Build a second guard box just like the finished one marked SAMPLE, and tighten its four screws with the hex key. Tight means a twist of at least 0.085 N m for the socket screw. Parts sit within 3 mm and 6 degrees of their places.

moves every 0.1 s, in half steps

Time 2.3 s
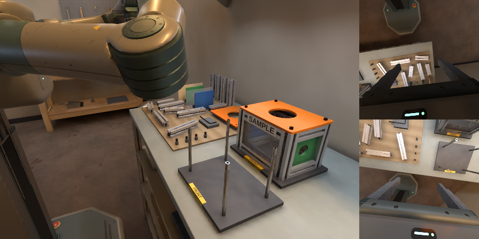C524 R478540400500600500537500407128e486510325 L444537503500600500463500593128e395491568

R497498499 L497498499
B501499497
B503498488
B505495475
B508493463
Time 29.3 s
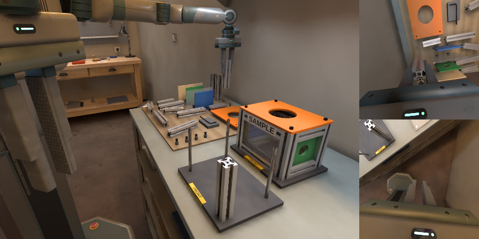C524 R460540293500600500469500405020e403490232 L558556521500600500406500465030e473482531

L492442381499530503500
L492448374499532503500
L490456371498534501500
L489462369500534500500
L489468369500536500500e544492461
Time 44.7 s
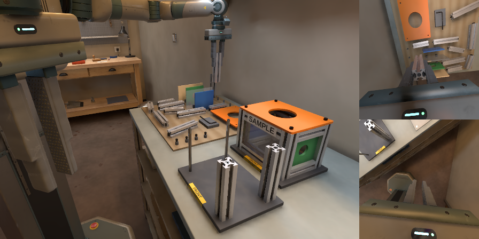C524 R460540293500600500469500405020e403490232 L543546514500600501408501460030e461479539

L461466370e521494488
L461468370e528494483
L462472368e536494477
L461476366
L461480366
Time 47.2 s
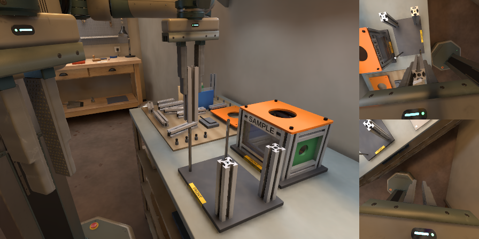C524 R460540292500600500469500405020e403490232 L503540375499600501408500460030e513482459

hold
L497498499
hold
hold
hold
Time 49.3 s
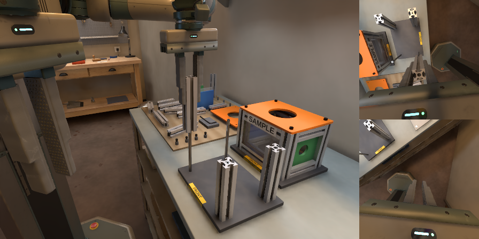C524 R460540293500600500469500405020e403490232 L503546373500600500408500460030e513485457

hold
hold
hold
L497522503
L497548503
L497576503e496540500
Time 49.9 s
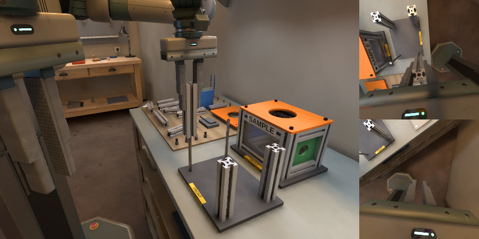C524 R460540292500600500469500405020e403490232 L503550373500600500408500460030e513488458

L499592503
L497602503
L496604502
L496596500
L497586499
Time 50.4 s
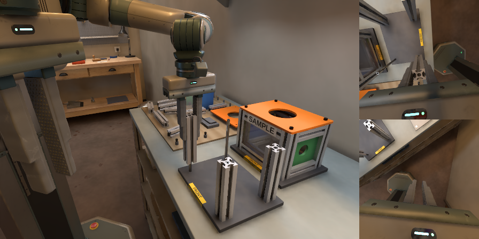C524 R460540293500600500469500405020e403490232 L502574373500600500408500460030e511500458

L497564499
L498544501
L498522501
hold
hold
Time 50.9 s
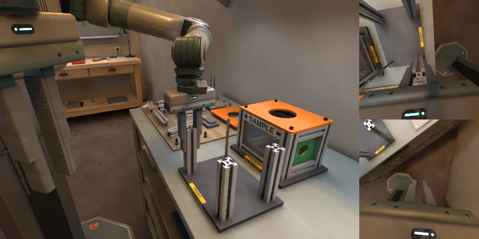C524 R460540293500600500469500405020e403490232 L503581373500600500408500460030e509505457

hold
L498500501500500500516
L498494501
L497470503
L497438503
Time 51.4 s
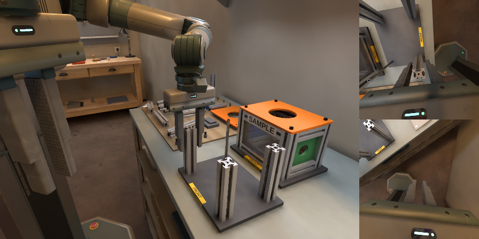C524 R460540292500600500469500405020e403490232 L502579373500600500408500460046e509505457

L497404503
L496382506
L499370513e514424511
L504376529e510422522
L513402562
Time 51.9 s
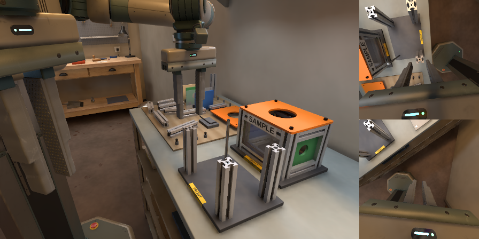C524 R460540292500600500469500405020e403490232 L503553376500600500408500460046e512491460

L520436598
L530464625500500500500
L531482633
L532488635
L530492634
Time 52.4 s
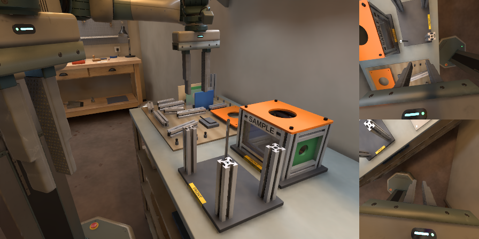C524 R460540293500600500469500405020e403490232 L510546403500600499408500460046e506485485

L528494634
L525496633e439488613
L527496633e435484608
L531496633
L532500635
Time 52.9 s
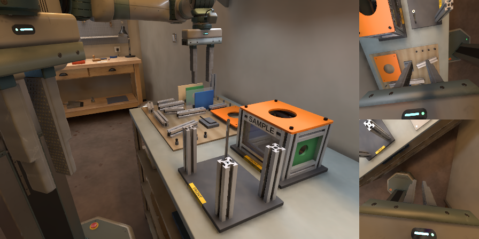C524 R460540293500600500469500405020e403490232 L516546432500600499408500460046e492482511

L532502635
L530506635
L529506636
L528504634
L530504634
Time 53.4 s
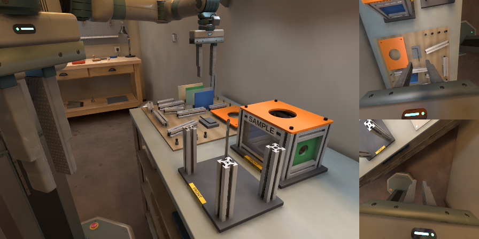C524 R460540293500600500469500405020e403490232 L523547459500600499408500460046e474481530

L530508634
L528512634
L529512632
L529510632
L531510633
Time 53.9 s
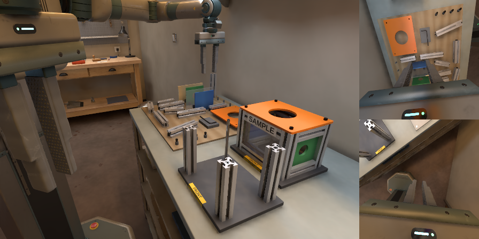C524 R460540293500600500469500405020e403490232 L531550492500600499408499460046e461480539

L531510633
L530512634
L529512632
L528512630
L528512630
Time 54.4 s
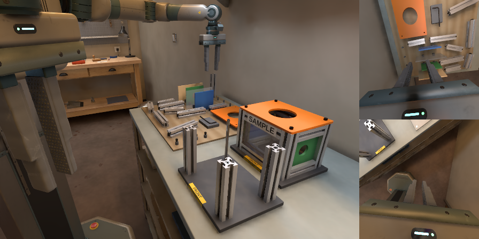C524 R460540293500600500469500405020e403490232 L538553522499600499408499460046e455479543

L529512632
L527514633e520502491
L529518632e533502485
L531522627
L526524607
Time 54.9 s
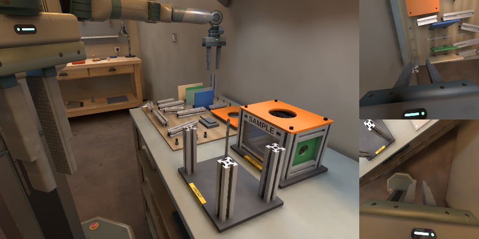C524 R460540293500600500469500405020e403490232 L544558551499600498408499460046e459480540

L519524577
L511516543
L504506518
hold
hold
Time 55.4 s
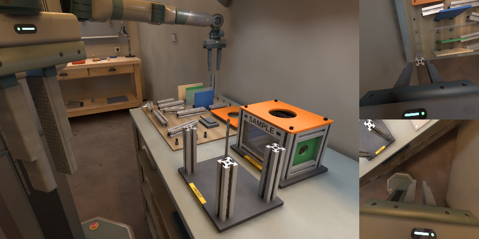C524 R460540293500600500469500405020e403490232 L546561559500600499408500460046e464482537

hold
hold
hold
L498496496
L499496494
hold
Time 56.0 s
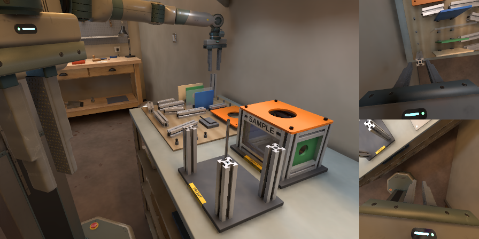C524 R460540293500600500469500405020e403490232 L547561559500600500408500460046e464482537

hold
L497496497
hold
hold
L493512499
L490532498
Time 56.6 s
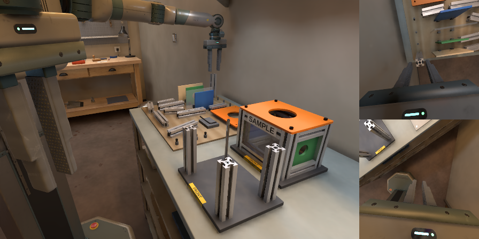C524 R460540293500600500469500405020e403490232 L546562559500600500408500460046e464482537

L491558500
L493574499
L498580501
L498574501
L498556501
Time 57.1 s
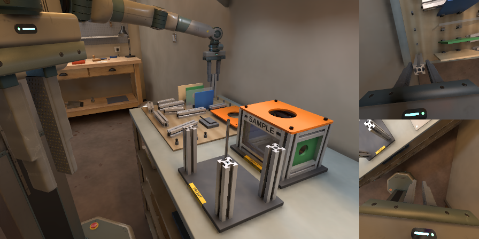C524 R460540293500600500469500405020e403490232 L546577559500600500408500460046e467487535

L497534499
L496514500
L497504499
hold
L499498498500500500472
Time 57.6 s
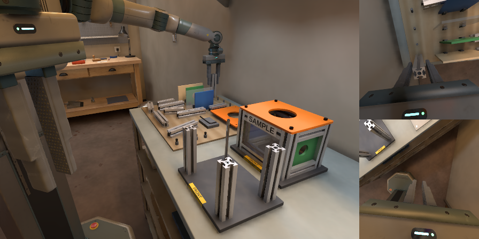C524 R460540293500600500469500405020e403490232 L546582559500600500408500460046e468489534

hold
hold
hold
hold
L497496499
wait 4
L496494500
hold
hold
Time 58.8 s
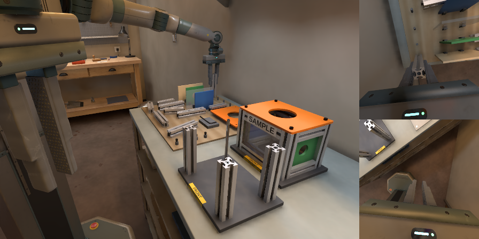C524 R460540293500600500469500405020e403490232 L546582559500600500408500460030e468489534

hold
L497470497
L497442497
L497404493
L493384485
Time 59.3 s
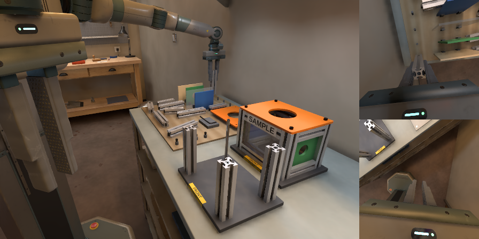C524 R460540293500600500469500405020e403490232 L546576559500600500408500460030e465486536

L492382458
L489396428
L490414399
L488430380
L487442370
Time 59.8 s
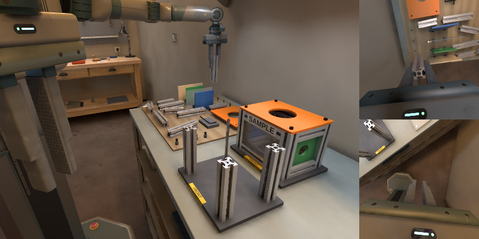C524 R460540293500600500469500405020e403490232 L544554546500600500408501460030e459479541

L487452363
L486460362
L486466362
L483472361e530496484
L483474361e537496479
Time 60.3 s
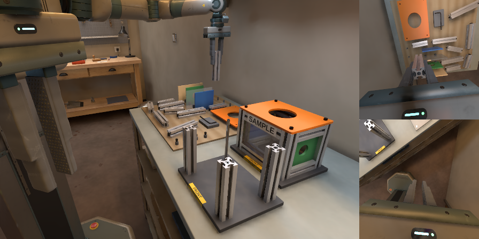C524 R460540293500600500469500405020e403490232 L542544514500600501408501460030e460479540

L482476359e543496474
L483480361
L486480362
L487482363
L487486363
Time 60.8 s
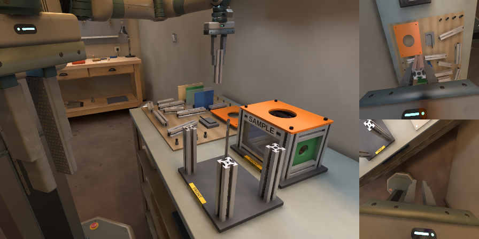C524 R460540293500600500469500405020e403490232 L539540483500600500408500460030e470478533

L486488362
L484490362e571500437
L481490361e571496433
L479490362
L481490361
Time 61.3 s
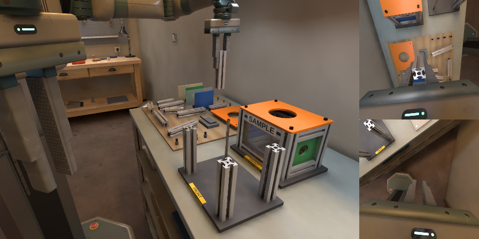C524 R460540293500600500469500405020e403490232 L536538453500600500408500460030e485478520

L484492362
L487496363
L488500363
L490500362
L490498362e560500385
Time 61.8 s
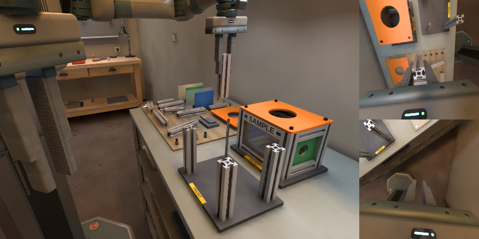C524 R460540293500600500469500405020e403490232 L534538422500600500408500460030e500480499

Re503498501 L489496364e553496384
L490498366
L488504372
L489508389
L493512416
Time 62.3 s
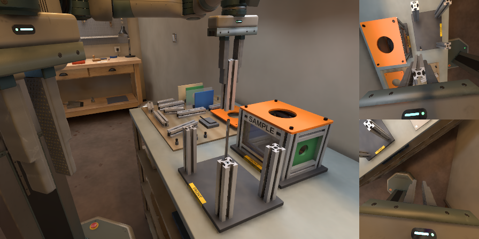C524 R460540293500600500469500405020e403490232 L532539393500600500408500460030e510480474

L494508452
L495502480
hold
hold
hold
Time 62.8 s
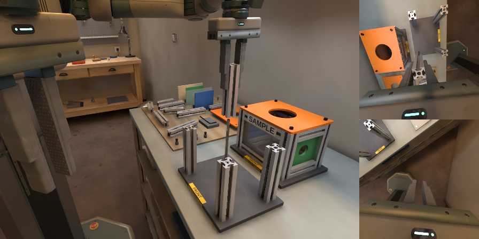C524 R460540293500600500469500405020e403490232 L532540386500600500408500460030e511480469

hold
hold
L497500503
L498500505
hold
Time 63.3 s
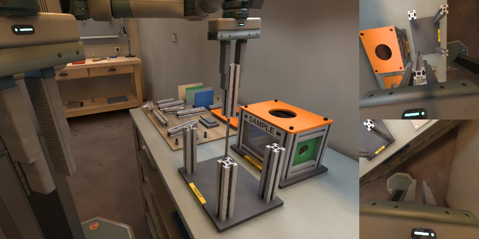C524 R460540293500600500469500405020e403490232 L532540386500600500408500460030e511481469

hold
hold
hold
L498502501
L498508501
L499512503
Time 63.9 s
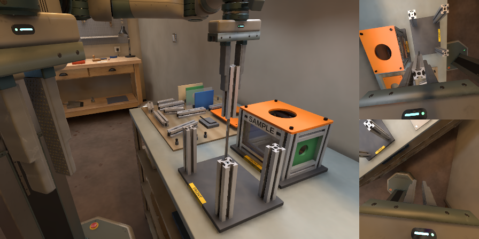C524 R460540293500600500469500405020e403490232 L532541386500600500408500460030e511481469

L499512503
L499510503
L499510503
L497512503
L496512502
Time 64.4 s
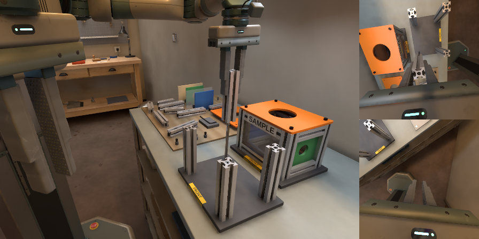C524 R460540293500600500469500405020e403490232 L532545387500600500408500460030e511483469

hold
hold
hold
hold
L496522502
L497550503
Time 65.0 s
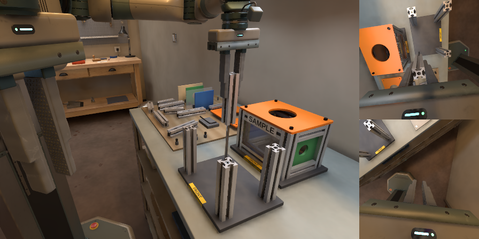C524 R460540293500600500469500405020e403490232 L532547387500600500408500460030e511484469

L496578502
L498596501
L498602501
L498602501
L498594501
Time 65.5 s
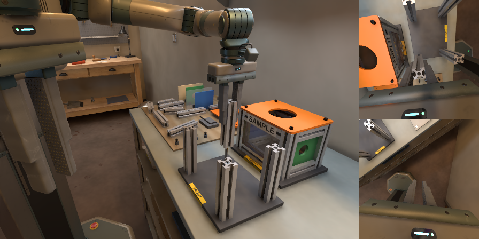C524 R460540293500600500469500405020e403490232 L532569387500600500408500460030e510495469

L499584503
L499564503
L497544503
L498520501e499506494
hold
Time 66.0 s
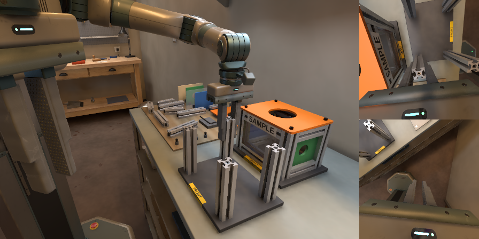C524 R460540293500600500469500405020e403490232 L532581387500600500408500460030e508502468

hold
hold
L498498501500500500516
L498492501
L499472503
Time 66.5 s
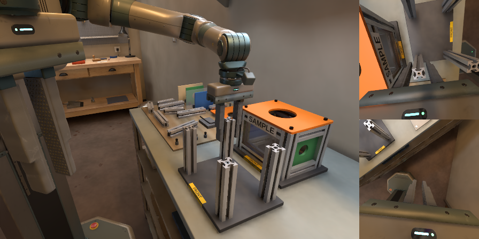C524 R460540293500600500469500405020e403489232 L532580387500600500408500460046e509501468

L500446504
L502412505
L500388504
L495374509
L489380518
